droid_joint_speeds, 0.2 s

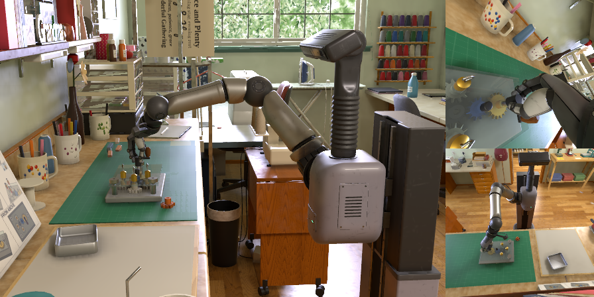R joints 148 25 13 75 -67 -58 66, 595 -337 91, -1 -7 -100, 68 -73 4, 11, tips 12 26 104, 21 49 105, 5 50 106, -9 36 47. Torso joints 647. Base. Camera 428 1219 496, -6 -97 -23, -100 6 0

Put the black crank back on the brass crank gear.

[0.00, 0.00, -0.01, 0.02, -0.01, 0.01, 0.02, 1.00, 0.000, 0.000, 0.000, 0.000, 0.000, 0.000, 0.000, 0.000, 0.000, 0.000, 0.000, 0.000, 0.000, 0.000, 0.000, 0.00]
